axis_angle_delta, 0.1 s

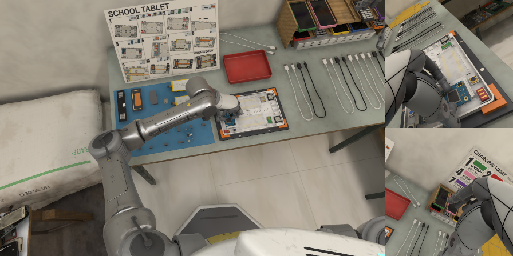R 592 -324 465, 0 0 -100, 100 0 0, 104, tips 9 -10 133, 25 112 135, 7 113 135, -11 113 131. L 551 -26 16, -14 -6 -99, -14 99 -4, 11, tips 16 -31 122, 18 -69 124, 7 -48 73, -11 -45 65. Base. Camera 159 132 956, 36 -1 -93, -6 -100 -1

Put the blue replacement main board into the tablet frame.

right position: 0.0 0.0 0.0
left position: 0.0 0.0 0.0; gripper: 1.5; thumb: 0.0 0.2 0.0; index: 0.0 -0.2 0.0; middle: 0.0 0.0 0.0; ring: 0.0 0.1 -0.1
base: 0.0 0.0 0.0
